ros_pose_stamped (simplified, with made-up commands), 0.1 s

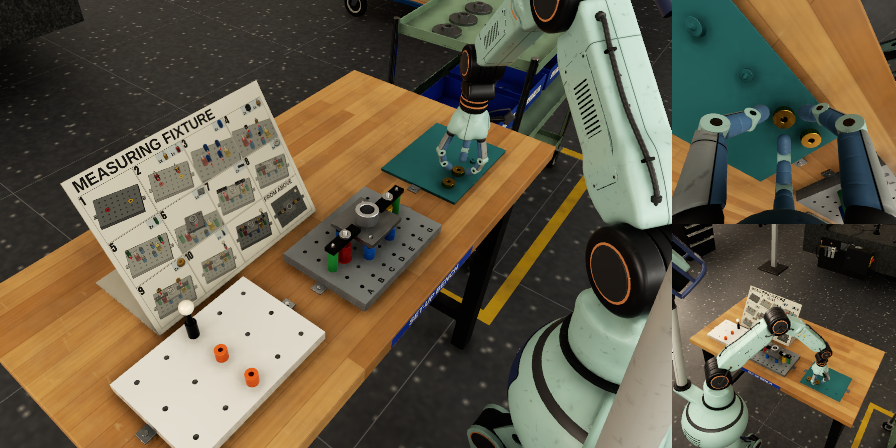R 400 -349 881, 0 0 -100, -31 95 0, 39, tips 0 -28 147, 24 14 146, -24 14 147. Base. Camera 4 610 1619, 45 -57 -69, -78 -63 1
pose: {position: {x: 0.3996, y: -0.3493, z: 0.8805}, orientation: {x: -0.155, y: 0.988, z: 0.000, w: 0.000}}
gripper: {position: 0.0391}
thumb: {thumb_x: 0.0000, thumb_y: -0.0278, thumb_z: 0.1468}
index: {index_x: 0.0240, index_y: 0.0137, index_z: 0.1465}
middle: {middle_x: -0.0237, middle_y: 0.0136, middle_z: 0.1468}
base: {forward: 0.0000, left: 0.0000, turn_left: 0.000}

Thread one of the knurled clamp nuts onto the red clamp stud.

pose: {position: {x: 0.4000, y: -0.3489, z: 0.8776}, orientation: {x: -0.155, y: 0.988, z: 0.000, w: 0.000}}
thumb: {thumb_x: 0.0000, thumb_y: -0.0277, thumb_z: 0.1468}
index: {index_x: 0.0237, index_y: 0.0136, index_z: 0.1471}
middle: {middle_x: -0.0238, middle_y: 0.0135, middle_z: 0.1469}
base: {forward: 0.0000, left: 0.0001, turn_left: 0.000}
